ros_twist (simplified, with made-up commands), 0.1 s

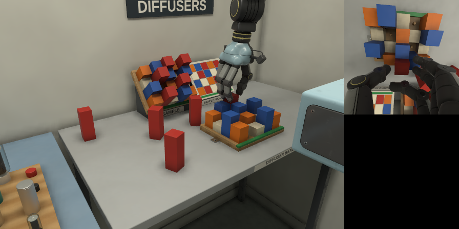R 629 -143 995, 8 5 -100, -1 100 5, 56, tips 0 -41 176, 30 37 178, 0 39 178, -30 -17 149. Base. Camera 22 512 1286, 77 -50 -40, -55 -83 -2

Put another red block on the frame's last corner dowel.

twist: {linear: {x: 0.026, y: 0.037, z: 0.062}, angular: {x: 0.00, y: -0.02, z: -0.18}}
gripper: {position: 0.056}
thumb: {thumb_x: 0.000, thumb_y: 0.000, thumb_z: 0.000}
index: {index_x: 0.000, index_y: 0.000, index_z: 0.000}
middle: {middle_x: 0.000, middle_y: 0.000, middle_z: 0.000}
ring: {ring_x: 0.000, ring_y: 0.000, ring_z: 0.000}
cmd_vel: {linear: {x: 0.000, y: 0.000}, angular: {z: 0.00}}
